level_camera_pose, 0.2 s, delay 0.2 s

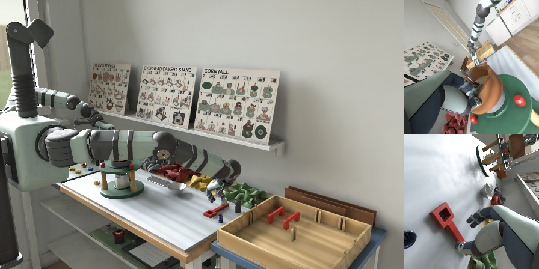R 55 602 1260, 19 96 22, -74 0 68, 40, tips 13 13 104, 20 66 105, 5 65 105, -8 34 56. L -426 428 1508, 20 95 -24, -90 28 34, 2, tips 13 -32 103, 19 -46 105, 7 -47 105, -8 -36 47. Base. Camera 657, 0 25 97, 100 1 0
R514651565519596522426500568040t500500500i500500500m500500500r500500500 L393607627520595476410528534002t500500500i500500500m500500500r500500500 B500500500

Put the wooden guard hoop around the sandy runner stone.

L394609627517596477409524534000t504472485i497518491m497516490
